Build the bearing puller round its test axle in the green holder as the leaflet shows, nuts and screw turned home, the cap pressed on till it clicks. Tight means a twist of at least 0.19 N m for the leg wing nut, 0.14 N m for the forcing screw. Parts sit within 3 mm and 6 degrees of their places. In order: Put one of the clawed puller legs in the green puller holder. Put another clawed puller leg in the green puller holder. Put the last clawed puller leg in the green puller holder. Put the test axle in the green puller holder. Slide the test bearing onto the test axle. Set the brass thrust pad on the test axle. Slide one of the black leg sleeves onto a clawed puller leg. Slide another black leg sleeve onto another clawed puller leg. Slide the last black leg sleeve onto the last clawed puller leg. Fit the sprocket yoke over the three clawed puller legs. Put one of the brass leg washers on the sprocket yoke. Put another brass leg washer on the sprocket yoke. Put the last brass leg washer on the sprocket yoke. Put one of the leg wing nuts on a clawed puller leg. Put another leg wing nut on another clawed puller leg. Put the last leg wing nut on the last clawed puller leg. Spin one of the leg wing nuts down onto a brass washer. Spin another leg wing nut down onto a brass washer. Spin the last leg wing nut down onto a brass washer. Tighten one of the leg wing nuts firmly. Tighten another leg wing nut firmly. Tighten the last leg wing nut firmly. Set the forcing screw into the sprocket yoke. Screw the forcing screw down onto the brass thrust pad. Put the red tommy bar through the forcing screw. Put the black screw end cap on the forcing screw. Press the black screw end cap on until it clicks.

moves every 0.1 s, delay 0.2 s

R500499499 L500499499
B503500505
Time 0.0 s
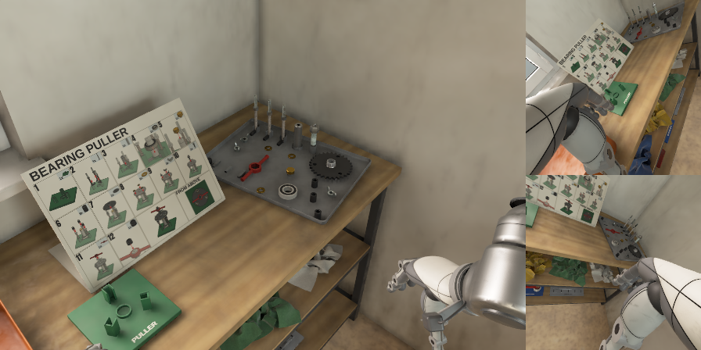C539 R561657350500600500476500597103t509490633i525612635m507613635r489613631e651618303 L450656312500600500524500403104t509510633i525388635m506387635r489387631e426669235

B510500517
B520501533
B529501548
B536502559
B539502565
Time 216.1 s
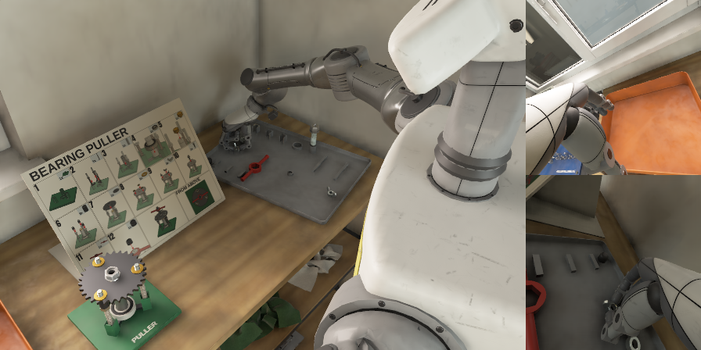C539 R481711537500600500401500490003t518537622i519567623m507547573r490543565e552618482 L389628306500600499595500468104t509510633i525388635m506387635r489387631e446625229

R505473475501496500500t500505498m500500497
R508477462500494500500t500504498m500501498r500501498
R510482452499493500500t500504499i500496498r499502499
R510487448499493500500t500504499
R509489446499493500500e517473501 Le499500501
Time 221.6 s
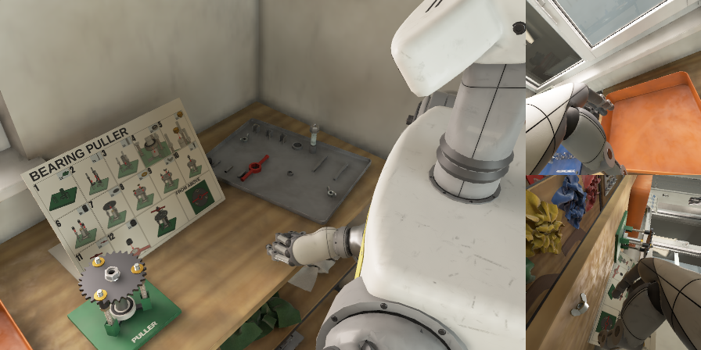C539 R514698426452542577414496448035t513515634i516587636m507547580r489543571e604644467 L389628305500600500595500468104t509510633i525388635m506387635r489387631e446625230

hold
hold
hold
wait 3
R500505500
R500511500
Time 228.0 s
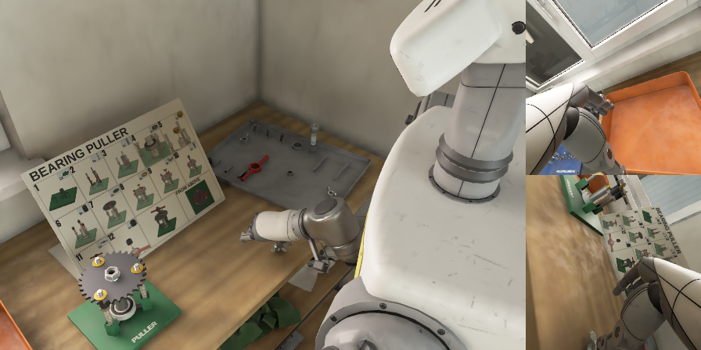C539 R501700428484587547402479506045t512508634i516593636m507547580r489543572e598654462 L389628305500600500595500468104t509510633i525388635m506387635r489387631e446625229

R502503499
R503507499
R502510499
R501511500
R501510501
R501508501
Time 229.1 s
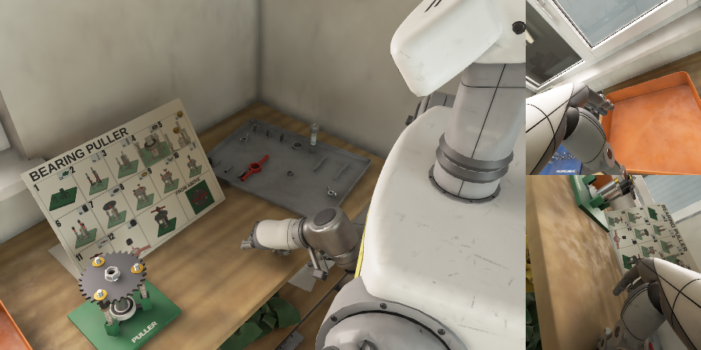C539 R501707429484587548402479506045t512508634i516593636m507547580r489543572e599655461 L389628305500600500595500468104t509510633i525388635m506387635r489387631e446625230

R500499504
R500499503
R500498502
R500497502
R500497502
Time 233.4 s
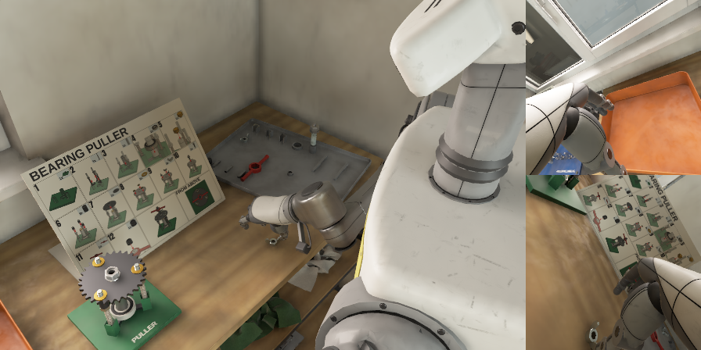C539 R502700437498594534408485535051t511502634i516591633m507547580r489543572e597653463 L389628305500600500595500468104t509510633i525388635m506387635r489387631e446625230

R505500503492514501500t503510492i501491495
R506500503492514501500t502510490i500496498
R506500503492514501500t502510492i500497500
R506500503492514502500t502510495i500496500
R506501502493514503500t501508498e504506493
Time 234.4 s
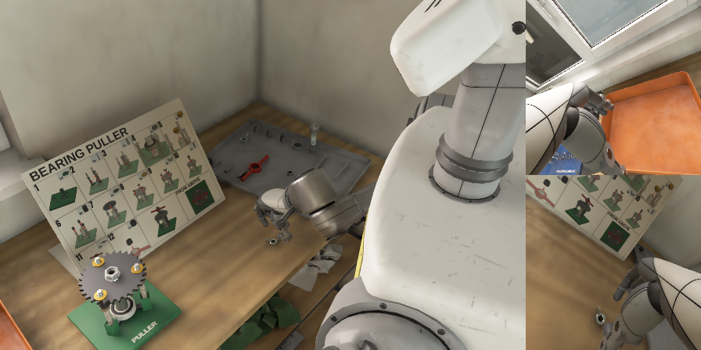C539 R507701439501600502440499580022t515521624i518573623m507547579r489544571e603661454 L389628305500600500595500468104t509510633i525388635m506387635r489387631e446625229

R501499500t500501500i500501500
Rt500503499i500496499m500500499r500500499
R501501500t500502500i500499500m500500501
R501507500501500499500t500501500m500500501
R501514500t500504500i500498500m500500499r500500499
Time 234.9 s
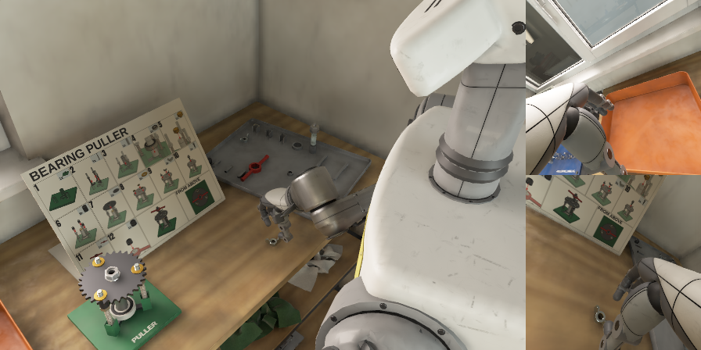C539 R508702439500600500443500582019t515524622i518573623m507547579r489543571e604661453 L389628305500600500595500468104t509510633i525388635m506387635r489387631e446625230

R501519500t500502500i500501500m500501500r500500501
R501521500m500501500r500500501e502503496
R501517500m500500501e500502497
R501511500e500502498
Re500501499
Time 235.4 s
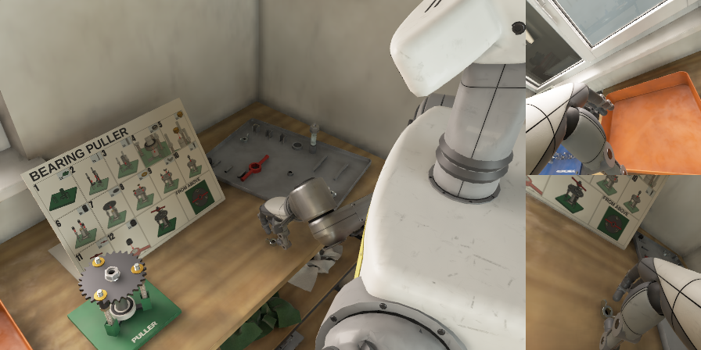C539 R508711439501600500443500582018t516527622i518574623m507548580r489543572e605663451 L389628305500600500595500468104t509510633i525388635m506387635r489387631e446625230

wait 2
R501501500i500500501
Rt500501501i500499501
Rt501504501i500496501
Rt501505500
Rt501505500i501495500
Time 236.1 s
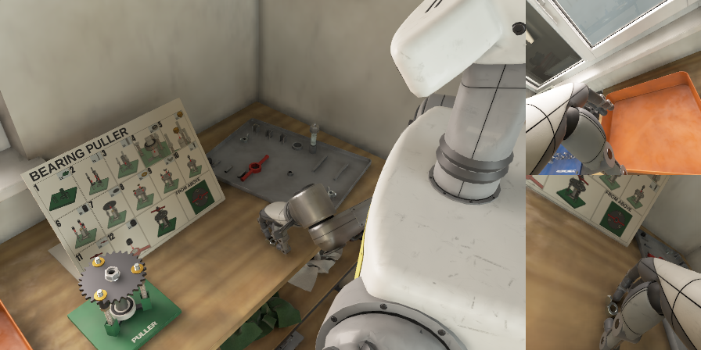C539 R508712439500600501443500582016t516528623i517574624m507547580r489543572e605663451 L389628305500600500595500468104t509510633i525388635m506387635r489387631e446625230

Rt501506500i501495500
Rt501505500i501495500
Rt501505500i500496501
Rt501505500i500496501
Rt500502500i500499500
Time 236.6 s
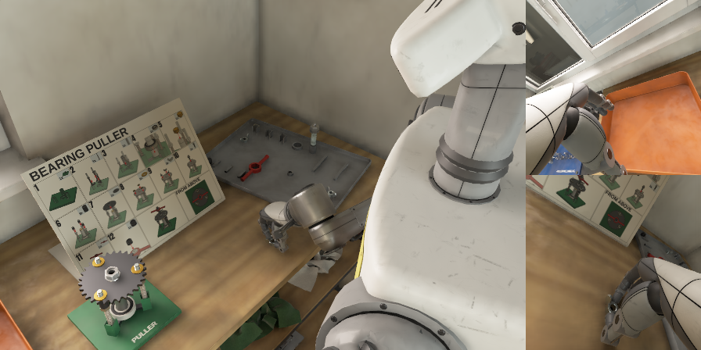C539 R508712439500600501443500582005t517536623i519568623m507547580r489543572e605663451 L389628305500600500595500468104t509510633i525388635m506387635r489387631e446625230

Rt500504498i500496498m500500498r500500498
Rt500507497i501493497m500500496r500500497
Rt500507497r500500497
Rt500507498i501492498m500500497r500500497
Rt500507498m500500497r500500497
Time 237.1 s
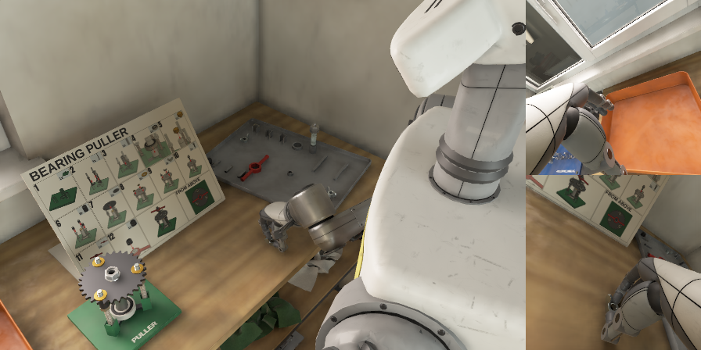C539 R508713439500600501443500582003t518537622i518567623m507547577r489544569e605663451 L389628305500600500595500468104t509510633i525388635m506387635r489387631e446625230

Rt500507498m500500497r500500497
Rt500507497i501493497m500500497r500500497
R501500499t500507498m500500497r500501497
R501494499t500506498i501494498m500500497r500501497
R500486499t500506498i501495498m500500497r500501497
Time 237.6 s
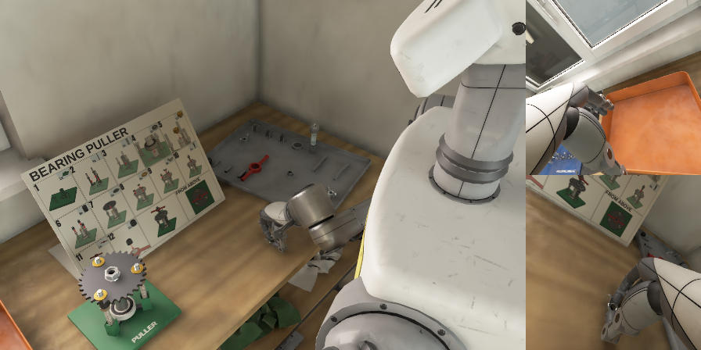C539 R508713439500600500443500582003t518537622i518566623m507547572r489544564e605663451 L389628305500600500595500468104t509510633i525388635m506387635r489387631e446625230

R495476499500499500500t500505498m500501497r500501498
R486470498500498500500t500505498i501495498e478500510
R472470495500497500500t500505499m500501499r500502499e462505510
R459474493500496500500t500505499e448510507
R452479492500496500500t500505499e442510504
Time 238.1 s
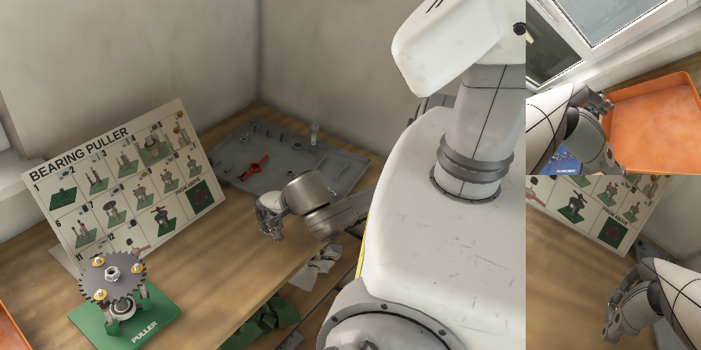C539 R501700438500600500441500581004t517537622i519567623m507548568r489546561e596663454 L389628305500600499595500468104t509510633i525388635m506387635r489387631e446625230

R451482491500495500500
R451483490500495500500
R452484489500496500500t500505498i501496498m500500501r500499501
R453483485500496501500t500505498
R454483481500495501500t500505499e446496493
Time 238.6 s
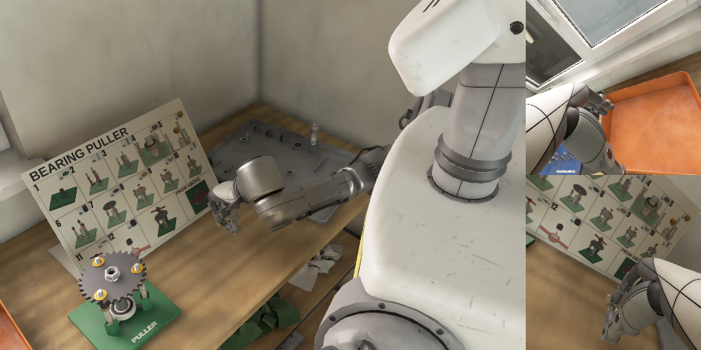C539 R474691433501600500435500576004t517537622i519567623m507548568r489547561e565667454 L389628305500600499595500468104t509510633i525388635m506387635r489387631e446625229

R457482477500495501500t499504499e447494491
R459482473500496501500e448494486
R463482469500496501500t500505499
R466482464500495500500t500505499
R470482460500495501500t500505499i500496499
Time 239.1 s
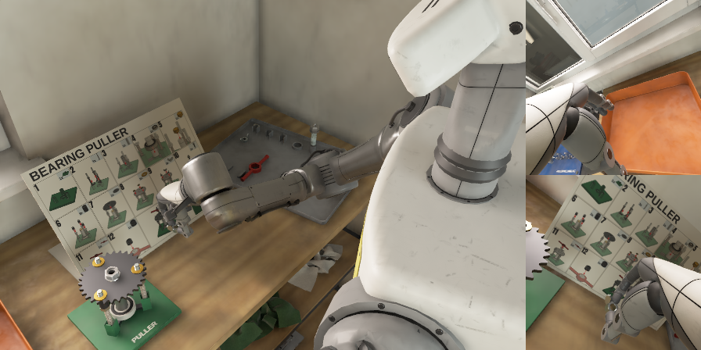C539 R450682419501600501429500570004t517537622i519567623m507548569r489546561e536665447 L389628305500600499595500468104t509510633i525388635m506387635r489387631e446625229

R474483458500496501500t500505498e459492476
R478484456500496501500e462491475
R480484455499495501500t500504498i501495498e464491472
R481485455499495500500e467491470
R482486456500496500500t500504499e469488471
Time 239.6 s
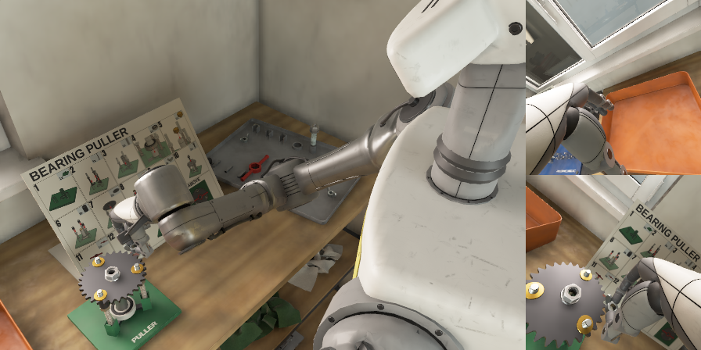C539 R435673395500600501423500564004t517537622i518567623m507548569r489546561e514661433 L389628305500600499595500468104t509510633i525388635m506387635r489387631e446625229

R484491462500497501500e472483482
R487497469499497501500t500504499e477479495
R492504479499497500500t500504498e484482502
R496507490t500505498e494491502
R500505497t500504499
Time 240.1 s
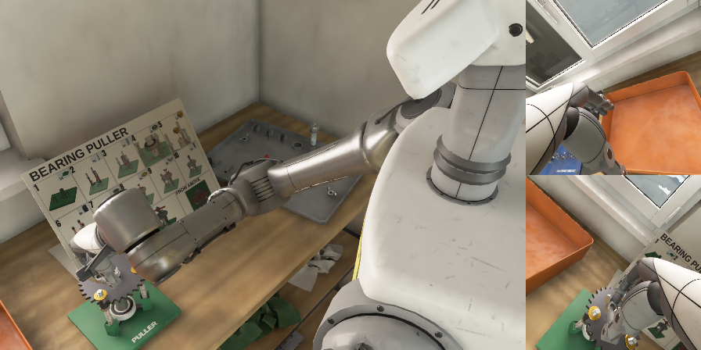C539 R427670376501600501419500558004t517537622i519567623m507548569r489546561e500652424 L389628305500600500595500468104t509510633i525388635m506387635r489387631e446625230

Rt499504499
Rt499504499
R501499501t499505499
Rt499505499
Rt499505499
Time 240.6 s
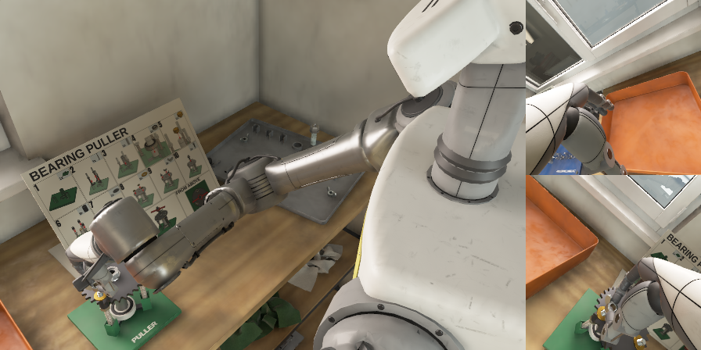C539 R426672375501600501419500558004t517537622i519567623m507548569r489546561e500652424 L389628305500600500595500468104t509510633i525388635m506387635r489387631e446625229

R501499501t499505498
Rt499505498
Rt499505498
R502499501t499504499
Rt499504499
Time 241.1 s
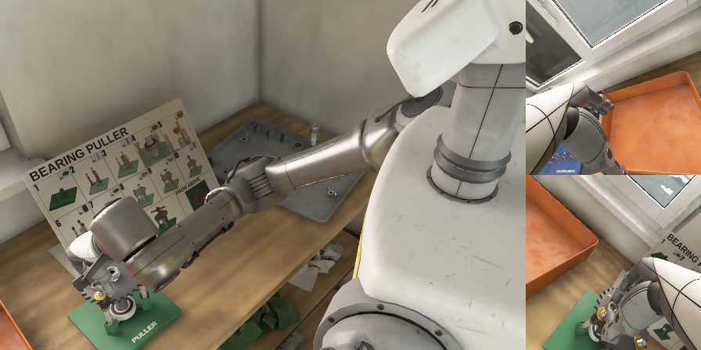C539 R426672375501600501419500558004t517537622i519567623m507548569r489546561e500652424 L389628305500600500595500468104t509510633i525388635m506387635r489387631e446625229

Rt499504499
R501500501500500501500t499504498
R501502501500500502500t499505498
R502504501499500502500t499505498
R502504502499500502500t499504499
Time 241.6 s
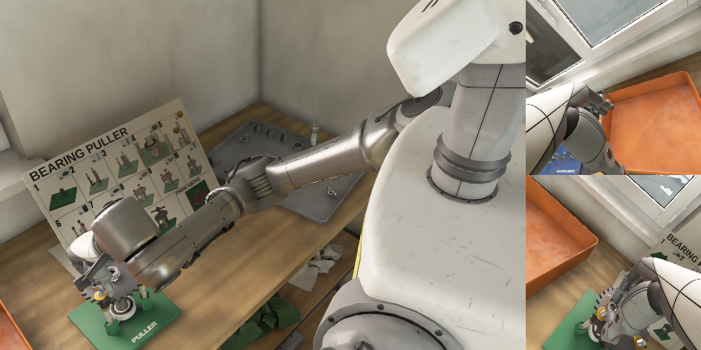C539 R426673375499600501419499558004t517537622i519567623m507548569r489546561e501652425 L389628305500600500595500468104t509510633i525388635m506387635r489387631e446625229

R502504502499500502500t499504499
R502504501t499504499
R501504500t499505499
R501504500t499505499
R502503500t499505498
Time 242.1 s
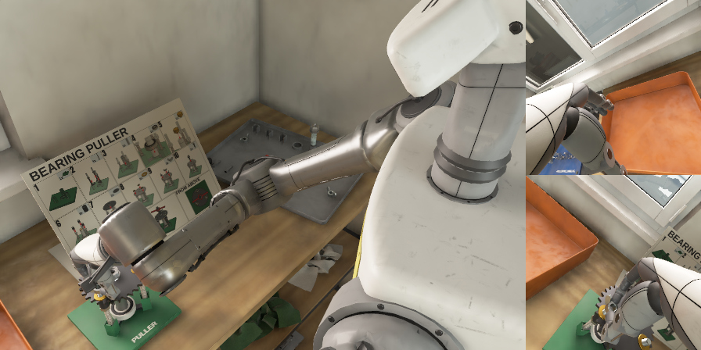C539 R426675376497600499419498558004t517537622i519567623m507548569r489546561e503654426 L389628305500600500595500468104t509510633i525388635m506387635r489387631e446625229

Rt499505498
Rt499504499
R501500501t499504499
Rt499504499
Rt499502499i500498499
R501499501t500501500i500500501
Rt500499500i500501500
Ri500501500
Rt500499500i500501500
Rt500499500i500502500
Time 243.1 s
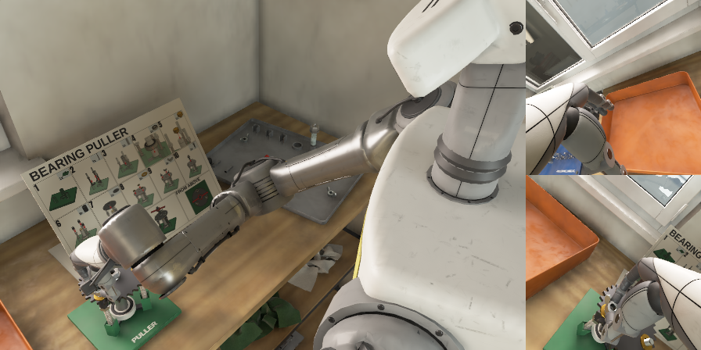C539 R426676376497600499419498558006t517535622i518568623m507548569r489546561e503654426 L389628305500600500595500468104t509510633i525388635m506387635r489387631e446625229

R502492501500499500500t499495500i499505500
R503481501t499491500i499507500m500499505r500498505
R510479510500497500500i499505500m500500506r500498507
R521484524500494500500t499496500m500500507r500498507e514497529
R531494536500491500500m500500506r500500505e528500541
R534503541500490500500m500499505r500500503e538503544
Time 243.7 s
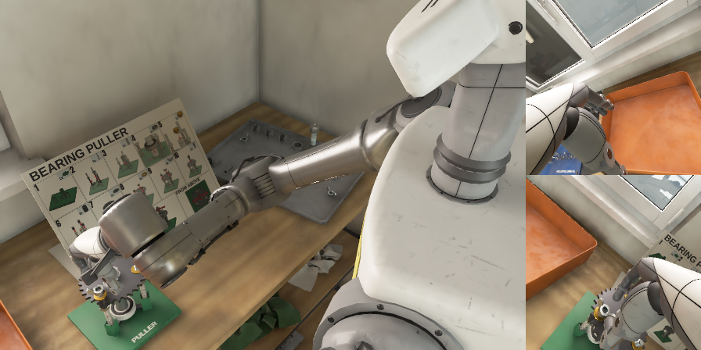C539 R429670379497600499417498555018t516527622i517575623m507548574r489544567e505653432 L389628305500600500595500468104t509510633i525388635m506387635r489387631e446625229

R535508541500491499500e544503543
R535510540500491499500e548500542
R535511540500490499500
R535511541500490499500
R536510540500491499500
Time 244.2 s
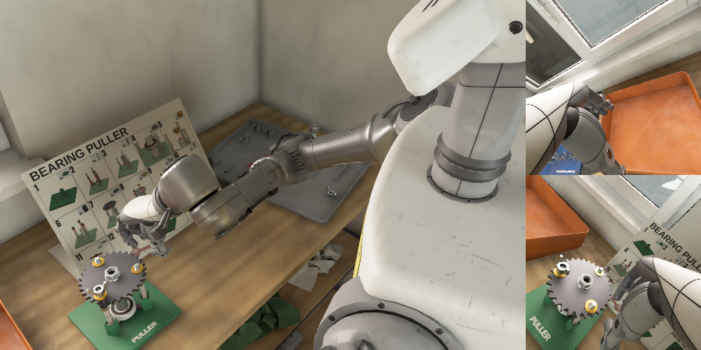C539 R447672401497600499408498539018t516527622i517575623m507547580r489544571e530653456 L389628305500600500595500468104t509510633i525388635m506387635r489387631e446625229

R536510539500491500500e560484532
R537511538500491500500e562479530
R539511537500491499500
R539511536500491499500
R539510535500490500500
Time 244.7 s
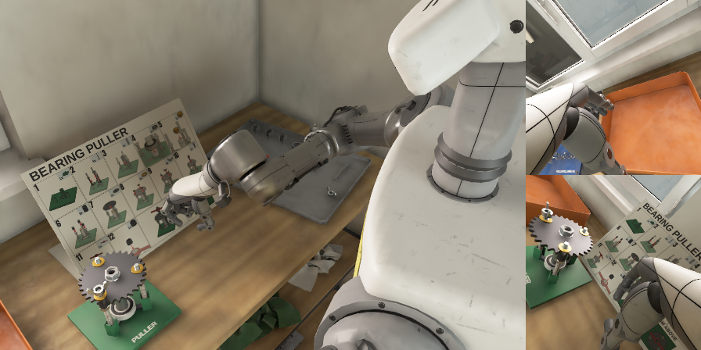C539 R466679422498600499402498522018t516527622i517575623m507547580r489544571e564644473 L389628305500600500595500468104t509510633i525388635m506387635r489387631e446625229

R541510534499490500500
R541511533499491500500
R542511533500491500500
R541511532500491500500
R541510531500491500500
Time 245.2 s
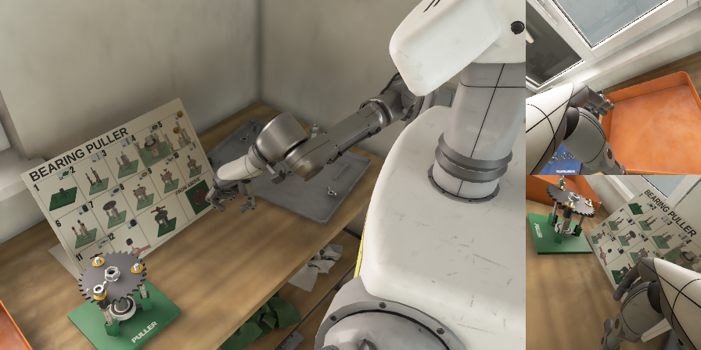C539 R488685441499600499400499503018t516527622i517575623m507547580r489544571e597622479 L389628305500600500595500468104t509510633i525388635m506387635r489387631e446625229

R542510531500491500500
R543511530500491499500
R543511530500491499500
R543510530500490500500
R543510530500490500500
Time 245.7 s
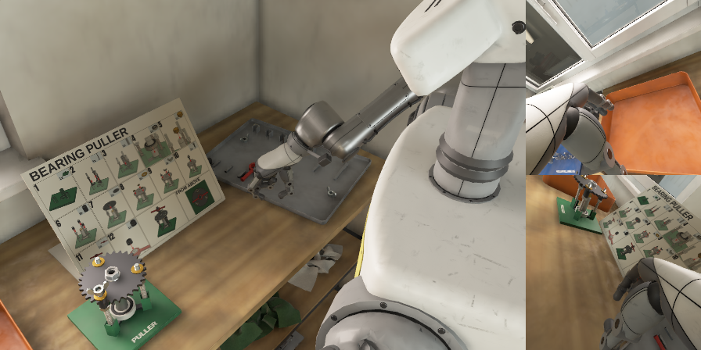C539 R511691459499600499401499485018t516527622i517575623m507547580r489544571e611594478 L389628305500600500595500468104t509510633i525388635m506387635r489387631e446625229

R544511529500491499500
R544511528500491499500
R543509526500491500500
R542508523500492500500
R536508518500493499500
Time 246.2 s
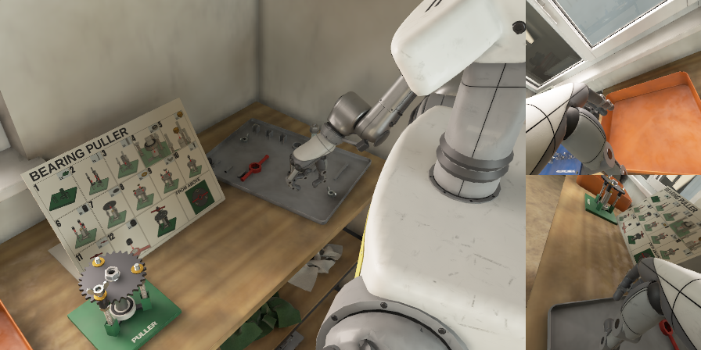C539 R534697476499600500406499467018t516527622i517575623m507547580r489544571e609577476 L389628305500600500595500468104t509510633i525388635m506387635r489387631e446625229

R527506513500494499500
R516504508
R507502503
hold
hold
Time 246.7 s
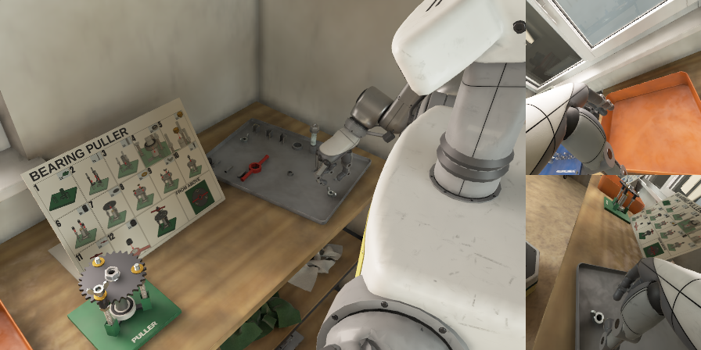C539 R549701485500600500409499458018t516527622i517575623m507547580r489544571e610577476 L389628306500600499595500468104t509510633i525388635m506387635r489387631e446625230

hold
hold
R500498498
R500498497
hold
hold
